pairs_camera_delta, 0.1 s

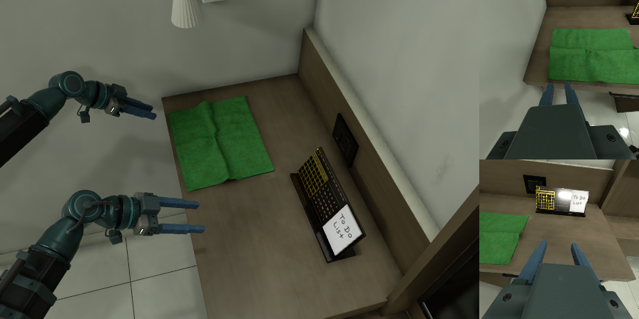R -96 125 911, 84 13 53, 26 77 -58, 50. L -250 -132 1161, 67 18 72, 41 72 -56, 22. Camera 1706, 0 -61 -80

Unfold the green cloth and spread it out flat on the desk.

R: position x=-1 y=+0 z=+0 rotation rx=+0.0 ry=+0.0 rz=+0.1 grip=+30 | L: position x=-31 y=-4 z=-22 rotation rx=+2.0 ry=+5.1 rz=-3.2 grip=+40
